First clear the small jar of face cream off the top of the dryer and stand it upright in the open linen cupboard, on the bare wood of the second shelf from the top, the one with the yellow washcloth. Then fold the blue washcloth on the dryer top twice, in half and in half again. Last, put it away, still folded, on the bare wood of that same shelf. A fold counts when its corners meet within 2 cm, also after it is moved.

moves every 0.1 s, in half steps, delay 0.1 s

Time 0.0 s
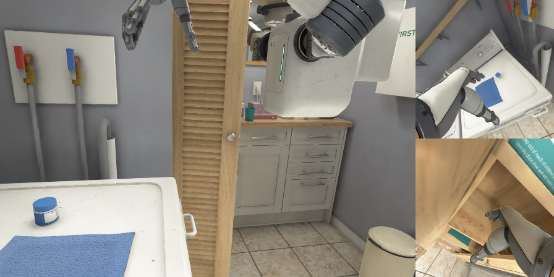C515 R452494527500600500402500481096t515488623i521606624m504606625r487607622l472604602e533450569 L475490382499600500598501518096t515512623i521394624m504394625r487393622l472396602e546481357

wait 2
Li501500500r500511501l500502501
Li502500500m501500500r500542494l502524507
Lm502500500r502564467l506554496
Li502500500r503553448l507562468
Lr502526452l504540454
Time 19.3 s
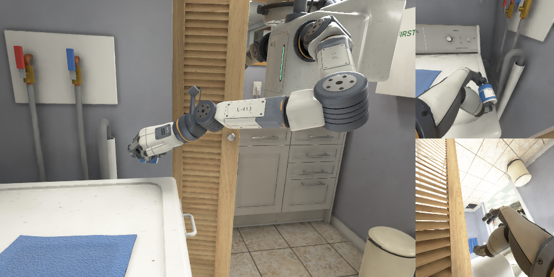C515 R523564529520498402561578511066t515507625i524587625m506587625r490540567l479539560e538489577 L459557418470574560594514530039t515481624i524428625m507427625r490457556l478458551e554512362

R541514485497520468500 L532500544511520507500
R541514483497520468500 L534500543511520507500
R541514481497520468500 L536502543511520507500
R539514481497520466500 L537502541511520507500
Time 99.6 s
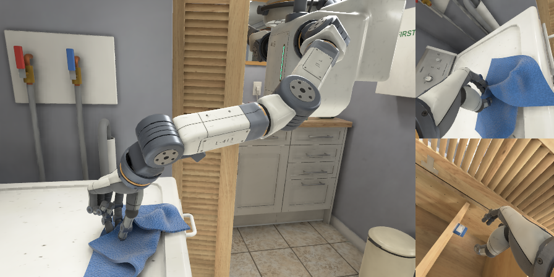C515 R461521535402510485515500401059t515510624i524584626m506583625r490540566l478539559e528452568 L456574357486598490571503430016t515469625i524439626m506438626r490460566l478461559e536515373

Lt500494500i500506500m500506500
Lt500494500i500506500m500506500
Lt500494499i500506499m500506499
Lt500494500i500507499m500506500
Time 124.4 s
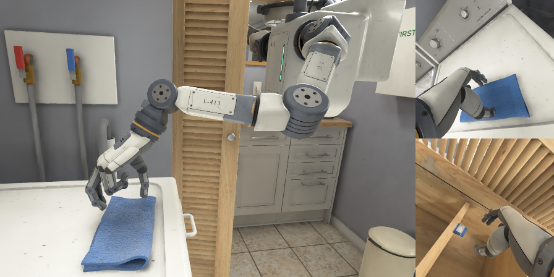C515 R461521535402510485515500401059t515510624i524584626m506583625r490540566l478539559e528452568 L455565372508600500590493543066t515494624i524413625m506412626r490460566l478461559e541519372

L509504483496464504500
L509506485498464504500
L509506485498464504500
L509506483498462502500
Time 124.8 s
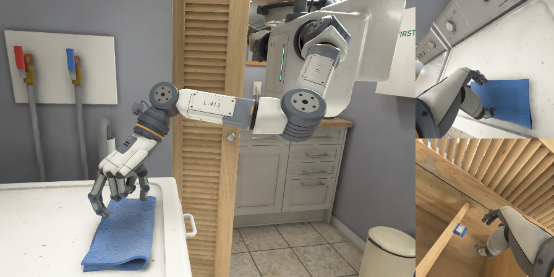C515 R461521535402510485515500401059t515510624i524584626m506583625r490540566l478539559e528452568 L457566368504600500572497569066t515494624i524413625m506412626r490460566l478461559e541522375

L507506483498462502500
L507504483498464504500
L509504483496464504500
L509506485496466504500
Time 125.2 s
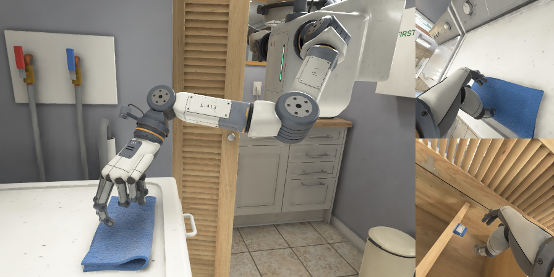C515 R461521535402510485515500401059t515510624i524584626m506583625r490540566l478539559e528452568 L458567364502600500553499585066t515494624i524413625m506412626r490460566l478461559e539523377

L505504488498474502500
L503502492500482502500
L502500496500490502500
hold
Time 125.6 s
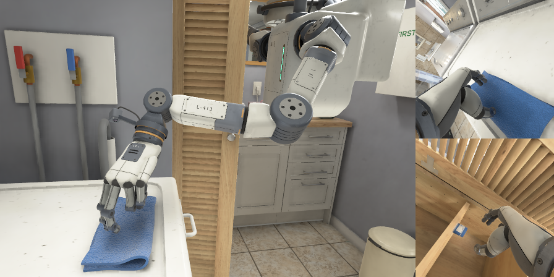C515 R461521535402510485515500401059t515510624i524584626m506583625r490540566l478539559e528452568 L459568362500600499535501594066t515494624i524413625m506412626r490460566l478461559e537524379

hold
L496502504
L491506511500498498500
L484510521
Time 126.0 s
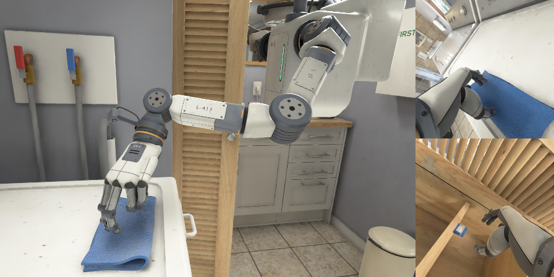C515 R461521535402510485515500401059t515510624i524584626m506583625r490540566l478539559e528452568 L459569362499600499533501594066t515494624i524413625m506412626r490460566l478461559e536524381

L482512526498496500500
L484516523
L489518515500498500500
L496518506
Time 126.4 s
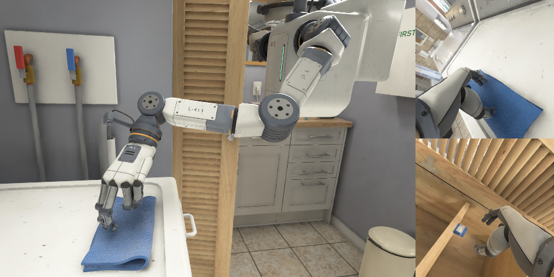C515 R461521535402510485515500401059t515510624i524584626m506583625r490540566l478539559e528452568 L456571367500600499531501595066t515494624i524413625m506412626r490460566l478461559e533525384

L500516502e500498500
L500510500500504500500
L498504500500508500500
L500504502500516500500
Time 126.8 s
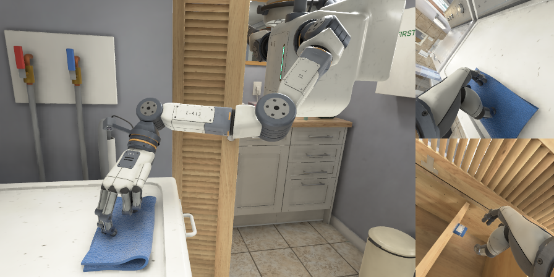C515 R461521535402510485515500401059t515510624i524584626m506583625r490540566l478539559e528452568 L455574367500600499532501595066t515494624i524413625m506412626r490460566l478461559e532524385

L498502502500522500500m501500499
L498500502500524500500
L500502502502526500500
L500502502502526500500t500500501
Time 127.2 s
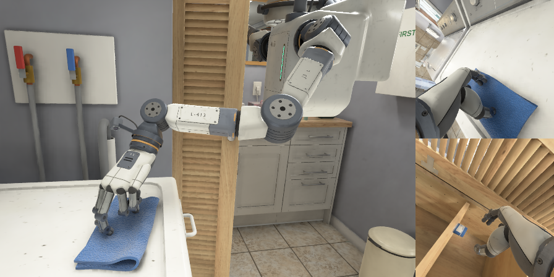C515 R461521535402510485515500401059t515510624i524584626m506583625r490540566l478539559e528452568 L455574368500600498545502589066t515494624i524413625m506413625r490460566l478461559e535525383

L502500502500526500500
L504502504500526500500m500500501
L504502504500526500500
L506500502500524500500t500499500i500502500m500502500
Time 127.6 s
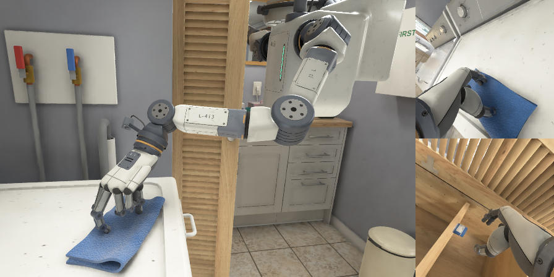C515 R461521535402510485515500401059t515510624i524584626m506583625r490540566l478539559e528452568 L455574368500600499562501579066t515494625i524413625m507413625r490460566l478461559e539525379

L508502501502524500500t500494500i500504500m500504500r500500498l501500499
L506502500502518500500t500489499i499506500m500506499r500500497l501500497
L504500500500512500500
L502502500500506500500t500494499i500505500m500504500r500500497
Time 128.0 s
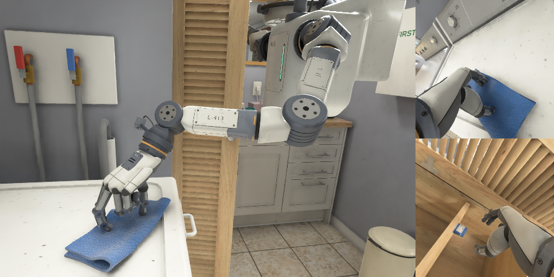C515 R461521535402510485515500401059t515510624i524584626m506583625r490540566l478539559e528452568 L456574369499600499574501567059t515489625i524416625m507416625r490460565l479460558e543524375

Lt500497500i500505500m500504500r500500497l500500498
Lt500499500m500504500l500500498
L500500500500500500500i500503500r499499498l500499498
Li500503500m500503500l500499500
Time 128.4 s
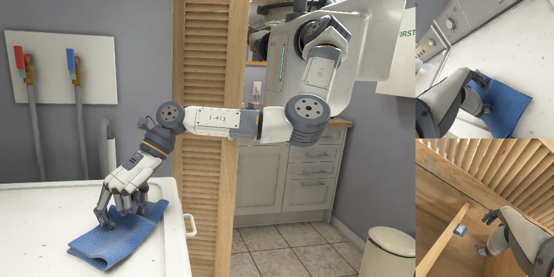C515 R461521535402510485515500401059t515510624i524584626m506583625r490540566l478539559e528452568 L457574369499600499576501565048t515483624i523421625m507421625r491460561l479460555e544524375

L500502500r500499501l500500501
hold
Lr500500502
Lt500502500i500498500m500498500r500500502l500500502
L500502500500502500500t500507500i500493500m500493501
L502502500500504500500t500510500i500490500m500489501r500501503
L504502500500506500500t500510500i500490500m500490500r500500502l500500502
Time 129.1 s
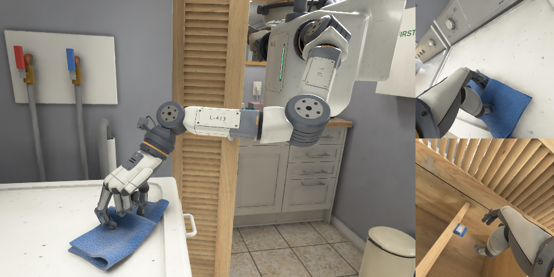C515 R461521535402510485515500401059t515510624i524584626m506583625r490540566l478539559e528452568 L457574369499600499576501565048t515485624i523422625m506422625r490459563l478460557e544524375

L506500502500508500500t499508500i500492500m500492500r500500502
L506500502500512500500t499506500m500495500
L510502501500518500500m500496500r500500501l501501501
L514502501500524500500
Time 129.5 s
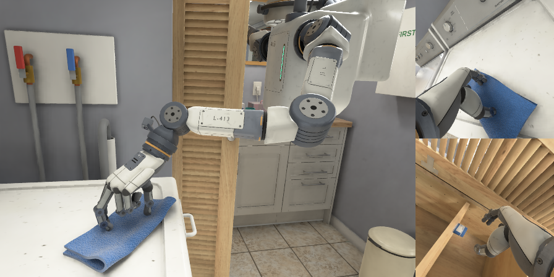C515 R461521535402510485515500401059t515510624i524584626m506583625r490540566l478539559e528452568 L458574369499600499580501560069t515495624i523411626m506411625r490459565l478460559e546523373

L516500501502526500500t500500501i500498500
L516500499502526498500t500491500i500503500m500504500r500500499l500500499
L516500499504526496500t501482499i500508500m500509499r500500497l500500497
L518498499505526492500t501473497i499514500m499514499
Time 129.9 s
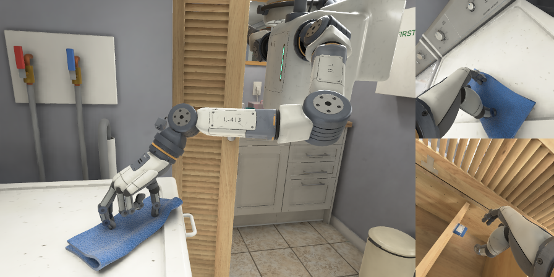C515 R461521535402510485515500401059t515510624i524584626m506583625r490540566l478539559e528452568 L461574369499600500590501544071t515495625i523409625m507410625r490460566l479461559e551521369

L516496499503526490500t502472495i499516499m499516498r500500497
L512498497501526492500t501484497i500512499m500512499r500500497l501499498e503478484
L510500497502520496500t500496499i500508499m500508499l501499498
L506498498502514498500t499504502i501504500m500504501r500500497l501499498
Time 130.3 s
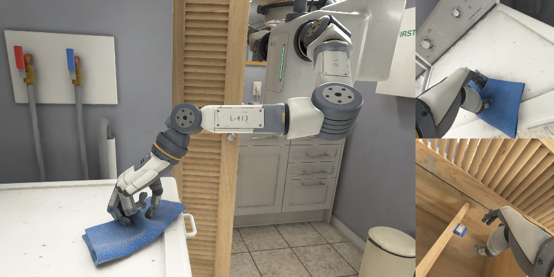C515 R461521535402510485515500401059t515510624i524584626m506583625r490540566l478539559e528452568 L465574369506600501597494525024t517465621i523426625m506427623r490460562l479461556e553516365

L504500500t499505502r500500497l500500498
L500500500500502500500t499505502l500500498
L500500500i500501500m500501500r499499498l500499499
Lr499498500
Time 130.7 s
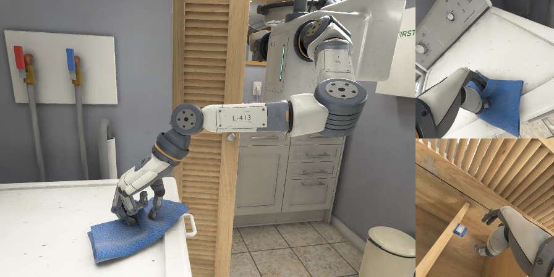C515 R461521535402510485515500401059t515510624i524584626m506583625r490540566l478539559e528452568 L466574369507600501598493518025t516470623i524430625m506430624r491460559l479460553e553515365

Lt500502501m500501501r499499502l500500502
Lm500500501r500500502
L504502500498506506500t499507501i500496501m501496501r500500502l501501502
L506504500499512512500t499516501i500487501m501486501r500501504l501501503
L508502497499518508500t500523500i500481500m500480500r500501505l501502503
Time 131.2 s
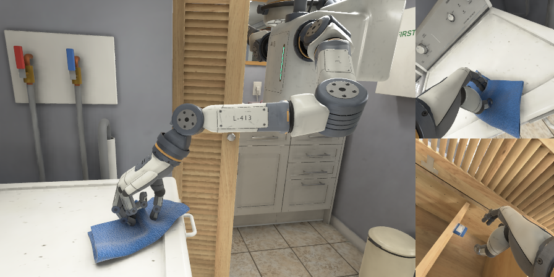C515 R460521535402510485515500401059t515510624i524584626m506583625r490540566l478539559e528452568 L466574369505600501598495517028t515473624i523430625m506430625r490459560l479460555e554515364

L508500497500520498500t500522500i500482500m500481500r500501505
L510502495501520490500t500521499m500487499r500500502l500500502
L510504495501520488500t500517499i500496500m500495500r500500501l500500501
L510502495499520492500t500511498m500499500
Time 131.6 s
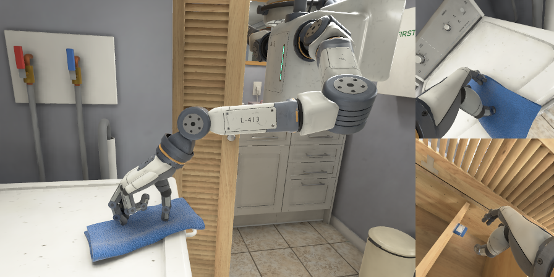C515 R461521535402510485515500401059t515510624i524584626m506583625r490540566l478539559e528452568 L467573368504600500600496503070t515495625i524409626m506409625r490460566l479462558e556513363

L510500495500520496500l500500501
L509500493500520498500t500495500i500501500m500502500
L507500493500520500500t500484502i500505501m500506500r500499498l500499499
L507500493500520502500t500475501i500510500m500510499r500500497l501500497
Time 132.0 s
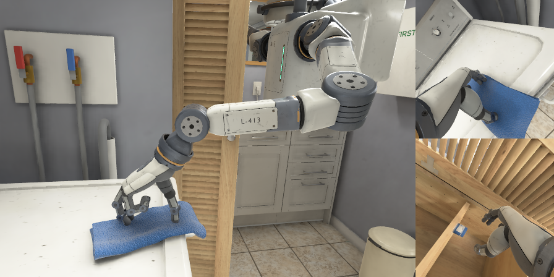C515 R461521535402510485515500401059t515510624i524584626m506583625r490540566l478539559e528452568 L469573367508600499599492488080t515504623i523408625m506409625r490460566l479461559e555512362

L507502493500518502500t501479500i500510500m500509499l501499497
L508502495502516502500t500489499r500500497l501499497
L506500496502516500500t500494499i500506499m500506500r500500497
L504500496500510500500t500498499i500505499m500506500l500500498
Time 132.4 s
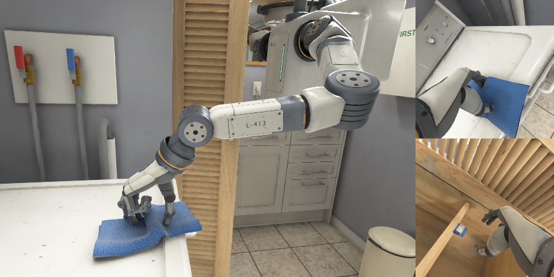C515 R461521535402510485515500401059t515510624i524584626m506583625r490540566l478539559e528452568 L471573366507600498596493474048t516481624i523418626m506418624r490460563l479460556e556511361

Lt499500500i500504500r500500497l500500498
L500502500i500503500m500503500r500499498
hold
Lt500501500r500499501l500500501
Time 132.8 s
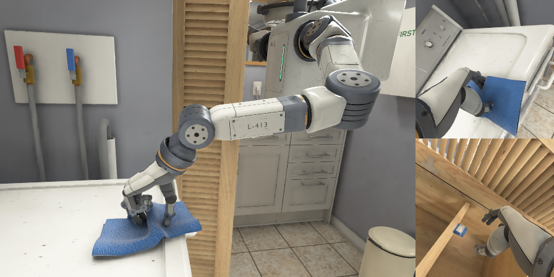C515 R461521535402510485515500401059t515510624i524584626m506583625r490540566l478539559e528452568 L471573365506600498595493470041t515479624i523424625m506425624r490460559l479460554e556511361

Li500501500r500500502l500500502
Lt498516501i498486501m498486501
Lm498485501
Lt498514500i498487500
Lm499494500
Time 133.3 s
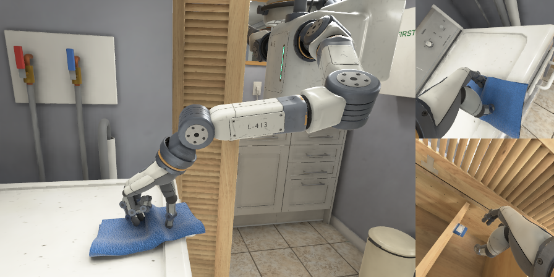C515 R461521535402510485515500401059t515510624i524584626m506583625r490540566l478539559e528452568 L471573365507600498595493470065t514492625i522412626m505413625r490459561l478460555e556511361

hold
hold
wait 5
L502500500
L506498502
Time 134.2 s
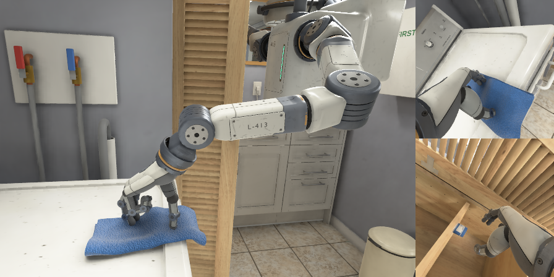C515 R461521535402510485515500401059t515510624i524584626m506583625r490540566l478539559e528452568 L471573365506600498595493470071t513495624i521409625m504410625r490459561l478460555e556511361

L510488501
L510478503
L512468503500498504500
L514464505501492508500
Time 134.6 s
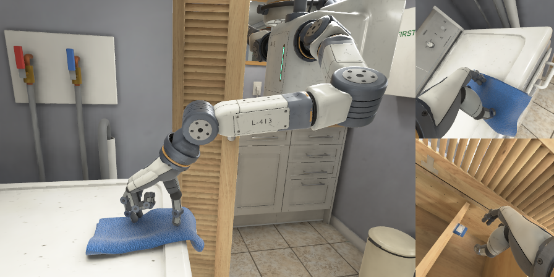C515 R461521535402510485515500401059t515510624i524584626m506583625r490540566l478539559e528452568 L473571365506600498595493470072t513495624i521409625m504409625r490459561l478460555e558509360

L519472509503486516500
L523480512504480522500
L525486514504478526500
L525488516504478526500
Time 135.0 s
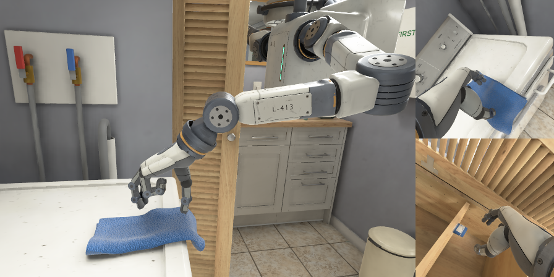C515 R461521535402510485515500401059t515510624i524584626m506583625r490540566l478539559e528452568 L477565367495600499598504480072t513495624i521409625m504409625r490459561l478460555e568503356

L525490516504480524500
L521492516504482522500
L519496515504484520500
L521500514501484518500e535514509
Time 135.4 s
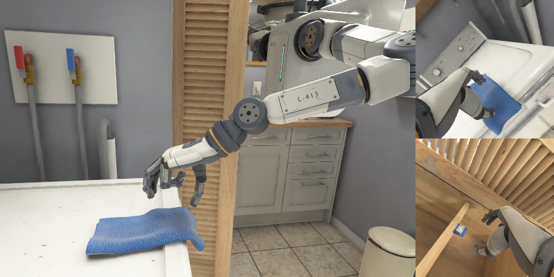C515 R461521535402510485515500401059t515510624i524584626m506583625r490540566l478539559e528452568 L482562371475597500597525496072t513495624i521409625m504409625r490459561l478460555e579496355

L523502516500484520500e546534518
L525502516500482522500e563564537
L529504514498478524500e579592564
L531504514496476526500e583602590
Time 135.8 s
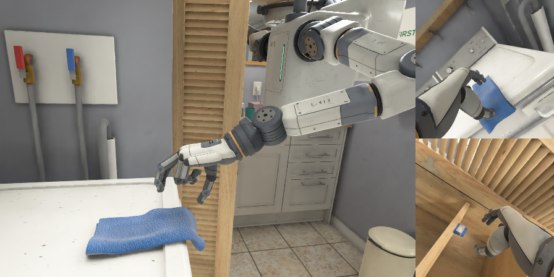C515 R461521535402510485515500401059t515510624i524584626m506583625r490540566l478539559e528452568 L486562375460592496591540508072t513495624i521409625m504409625r490459561l478460555e592508363

L531506516494476527500e577598608
L527504516496480524500
L517504511497486516500
L511504507499490510500
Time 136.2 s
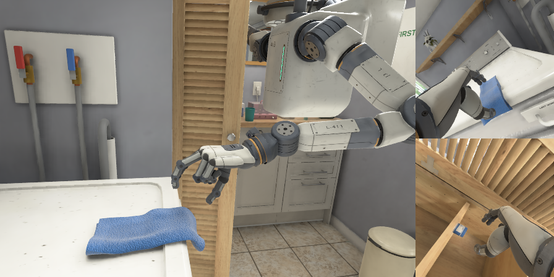C515 R461521535402510485515500401059t515510624i524584626m506583625r490540566l478539559e528452567 L492562377447583486581555520072t513495624i521409625m504409625r490459561l478460555e604523381

hold
hold
hold
L500506500498502504500t502497500i502503500m502503500r500500505l500501504
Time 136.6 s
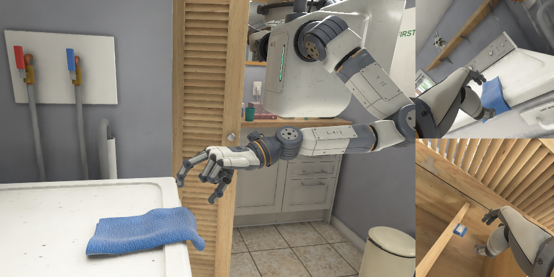C515 R461521535402510485515500401059t515510624i524584626m506583625r490540566l478539559e528452567 L493562378444581483577559523072t513495624i521409625m504409625r490459561l478460555e606527389

L500514500497502510500i502504500m502504500
L502526500495504518500t502498500i502499500m502500500
L504538498494506525500t501494500i501501500m501502500r500500501
L504546500492508529500t500499500i501502500
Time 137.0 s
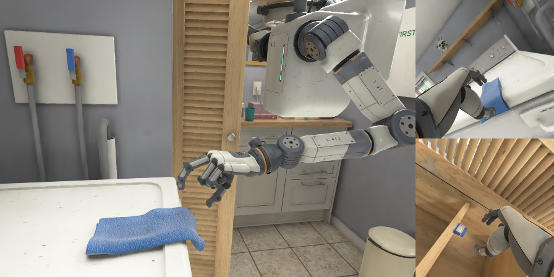C515 R461521535402510485515500401059t515510624i524584626m506583625r490540566l478539559e528452567 L493565377437576483573565521066t515493624i523412625m506412625r490459566l478461559e607532398

L502548502492508531500i500503500
L496548502492506529500t500502500
L488542501494504527500
L480528498497502518500
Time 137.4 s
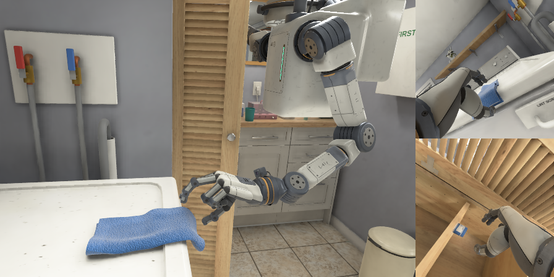C515 R461521535402510485515500401059t515510624i524584626m506583625r490540566l478539559e528452567 L492575377422560482558580513064t515492624i524413625m506413625r490460566l478461559e596542421

L474516496499500510500
L471506494
L473502494
L480500496
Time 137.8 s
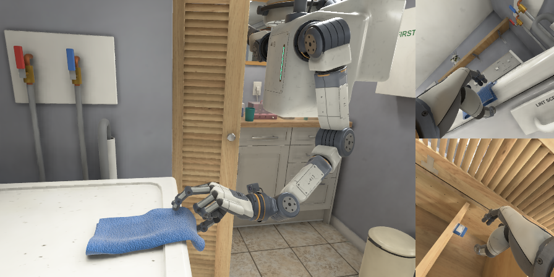C515 R461521535402510485515500401059t515510624i524584626m506583625r490540566l478539559e528452567 L487579376416552481550586511064t515492624i524413625m506413625r490460566l478461559e586546422

L488502497
L494500498
hold
hold
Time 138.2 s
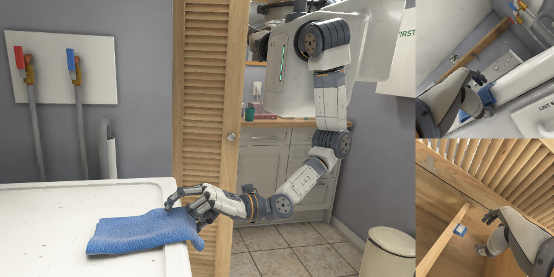C515 R461521535402510485515500401059t515510624i524584626m506583625r490540566l478539559e528452567 L484579376416552482551586511064t515492624i524413625m506413625r490460566l478461559e584546421

hold
Lt500494500i500505500m500505500
L502498500
L504494500m500505500
L506494502t500495500i500505500m500505500
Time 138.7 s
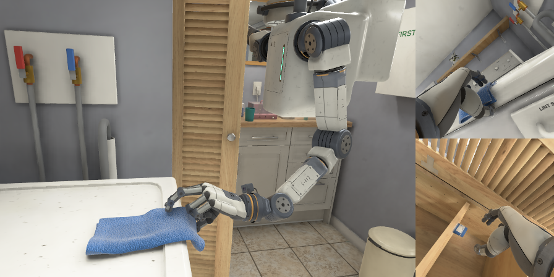C515 R461521535402510485515500401059t515510624i524584626m506583625r490540566l478539559e528452567 L484579376417552482551585511057t515488624i524417625m506417626r490460566l478461559e584546421

L506494502i500505500m500505500
L506494502t500496500i500505500m500505500
L506494500t500497500i500505500m500505500
L506494500t500496500i500505500m500505500
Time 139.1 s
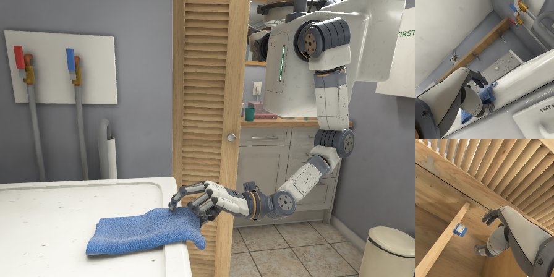C515 R461521535402510485515500401059t515510624i524584626m506583625r490540566l478539559e528452567 L485577376417552482551585511046t515483624i523423626m506423626r490460566l478461559e586546421

L506494502i500505500m500505500
L506494502t500496500i500505500m500506500e503498510
L506494502t500497500i500505500m500505500
L506494502t500496500i500505500m500506500
